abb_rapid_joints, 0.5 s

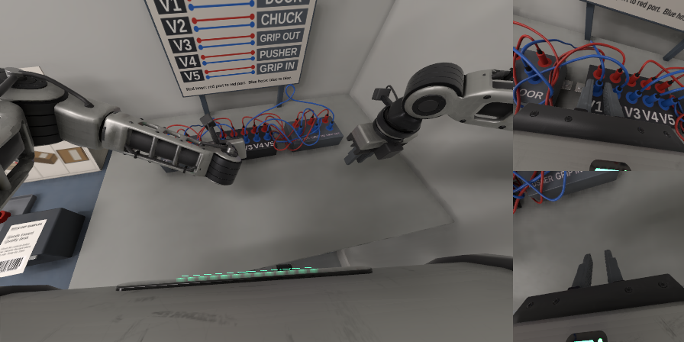R joints 97 73 -108 128 78 -74 -132, 363 -277 108, 14 2 -99, 14 -99 0, 23. L joints 82 20 -119 113 16 -90 -59, 481 77 69, 84 12 -53, 15 -99 0, 19. Torso joints 429. Base. Head -3 57. Camera 110 -4 468, 54 -3 -84, -6 -100 0
T_ROB_R: MoveAbsJ [97.0,73.2,-108.2,127.8,78.3,-74.0,-132.1], vmax, fine, tool0;
T_ROB_R: g_MoveTo 22.7;
T_ROB_L: MoveAbsJ [82.1,19.8,-119.3,112.6,15.6,-90.3,-58.7], vmax, fine, tool0;
T_ROB_L: g_MoveTo 18.7;
Set_torso [428.5];
Set_base [0.0,0.0,0.0];
Set_head [-3.4,57.3];

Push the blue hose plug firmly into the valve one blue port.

T_ROB_R: MoveAbsJ [97.0,73.3,-108.2,128.0,78.3,-74.0,-132.0], vmax, fine, tool0;
T_ROB_L: MoveAbsJ [82.7,20.0,-118.8,113.5,16.2,-90.8,-59.1], vmax, fine, tool0;
T_ROB_L: g_MoveTo 0.0;
Set_base [-0.1,0.0,0.0];
Set_head [-3.3,57.2];
